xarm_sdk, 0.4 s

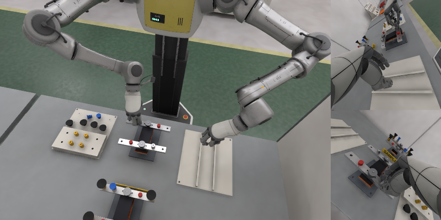R 493 -49 102, 3 2 -100, 98 21 3, 9, tips 16 37 134, 26 63 135, 7 63 134, -11 47 60. L 540 295 134, 0 0 -100, -37 93 0, 40, tips 14 -23 134, 26 -79 135, 7 -79 135, -11 -43 71. Base. Camera 968 138 860, -59 -8 -80, -20 98 5
right.set_servo_cartesian([493.2, -48.5, 102.0, 178.1, -0.7, 102.0])
right.set_gripper_position(74)
right.move_thumb(16.4, 37.4, 133.6)
right.move_index(26.3, 62.7, 135.1)
right.move_middle(6.8, 62.5, 134.3)
right.move_ring(-10.7, 47.1, 60.0)
left.set_servo_cartesian([539.9, 295.3, 133.9, -179.9, 0.1, -158.0])
left.set_gripper_position(324)
left.move_thumb(14.0, -23.0, 134.0)
left.move_index(26.0, -78.7, 135.4)
left.move_middle(7.1, -78.8, 135.1)
left.move_ring(-11.0, -43.2, 71.3)
base.move(0.0, 0.0, 0.0)

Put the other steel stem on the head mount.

right.set_servo_cartesian([493.5, -48.5, 101.6, 178.1, -0.7, 102.0])
right.set_gripper_position(108)
right.move_thumb(16.2, 35.3, 133.9)
right.move_index(26.2, 64.8, 135.3)
right.move_middle(6.8, 64.8, 134.5)
right.move_ring(-10.7, 46.4, 60.1)
left.set_servo_cartesian([540.2, 295.3, 133.9, -179.9, 0.1, -158.0])
left.move_thumb(14.2, -23.0, 134.0)
left.move_index(26.0, -78.8, 135.4)
left.move_ring(-11.0, -43.2, 71.4)
